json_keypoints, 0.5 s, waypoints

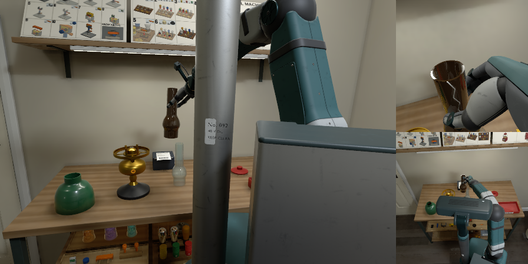R 542 437 395, 7 75 -65, 99 -12 -3, 37, tips 15 16 125, 21 68 125, 4 69 126. Camera -349 129 504, 95 21 -23, 22 -97 2
{"arm": {"points": [533.2, 346.9, 473.8, 513.5, 440.8, 396.2, 570.3, 433.9, 394.6], "thumb": [14.9, 16.2, 124.8], "index": [20.9, 67.9, 125.2], "middle": [4.4, 69.2, 125.7]}}

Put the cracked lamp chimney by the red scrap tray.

{"arm": {"points": [559.3, 167.9, 462.5, 573.7, 259.1, 383.0, 612.4, 242.0, 381.7], "thumb": [16.0, 29.4, 123.3], "index": [20.9, 58.4, 123.3], "middle": [3.9, 66.5, 124.6]}}
